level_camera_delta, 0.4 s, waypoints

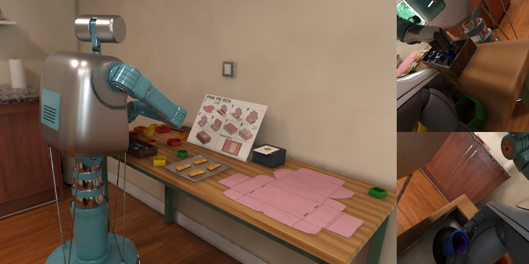R -408 527 1656, -3 100 4, -82 -5 56, 23, tips 15 20 124, 14 72 125, 7 44 63. L -435 539 1844, 0 100 0, -34 0 94, 41, tips 15 -8 124, 15 -85 125, 6 -44 74. Base. Camera 562, 1 28 96, 100 -4 0

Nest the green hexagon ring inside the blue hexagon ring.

R500506500500500500485t501514497i502486497m500500500 L500500500500500500501t500500500i500500500m500500499 B500500500
